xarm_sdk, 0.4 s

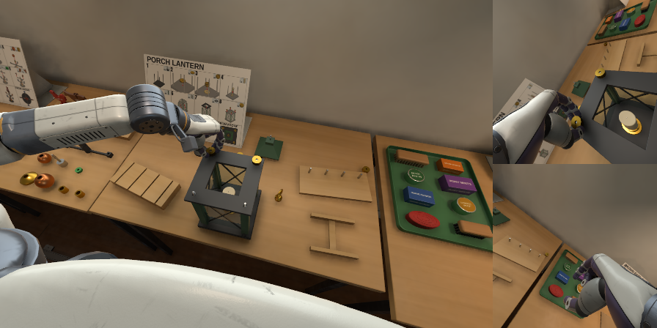R 415 -406 1108, 0 0 -100, 100 -2 0, 22, tips 15 21 124, 15 73 125, 6 43 74, -10 40 66, -21 40 59. L 459 204 984, -1 1 -100, -83 56 1, 17, tips 17 -32 123, 23 -64 125, 6 -65 124, -9 -40 63, -21 -40 57. Base. Head 14 55. Camera 119 18 1455, 56 14 -82, 24 -97 0
right.set_servo_cartesian([415.3, -406.1, 1107.8, 179.8, 0.1, 88.8])
right.set_gripper_position(197)
right.move_thumb(15.0, 21.1, 124.3)
right.move_index(15.0, 73.3, 124.9)
right.move_middle(6.0, 43.4, 74.0)
right.move_ring(-10.1, 40.5, 66.0)
right.move_little(-21.2, 39.5, 59.4)
left.set_servo_cartesian([459.5, 204.5, 983.9, 179.3, 0.3, -124.1])
left.set_gripper_position(153)
left.move_thumb(17.0, -31.8, 123.5)
left.move_index(23.2, -63.5, 124.5)
left.move_middle(6.1, -64.7, 124.2)
left.move_ring(-9.4, -40.1, 63.0)
left.move_little(-21.2, -39.6, 56.8)
base.move(0.0, 0.0, 0.0)
head.move(13.7, 55.1)

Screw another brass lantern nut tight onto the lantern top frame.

right.set_servo_cartesian([415.9, -406.9, 1106.8, 179.8, 0.0, 88.8])
right.set_gripper_position(195)
right.move_thumb(14.9, 20.6, 124.2)
right.move_index(14.9, 72.8, 124.8)
right.move_middle(5.8, 44.0, 74.0)
right.move_ring(-10.2, 40.1, 65.5)
right.move_little(-20.9, 39.6, 59.5)
left.set_servo_cartesian([461.0, 204.1, 985.0, 180.0, 0.0, -163.3])
left.set_gripper_position(23)
left.move_thumb(15.2, -44.7, 119.5)
left.move_index(22.3, -57.6, 122.9)
left.move_middle(6.1, -57.8, 121.8)
left.move_ring(-9.9, -40.1, 58.8)
left.move_little(-20.4, -40.2, 53.7)
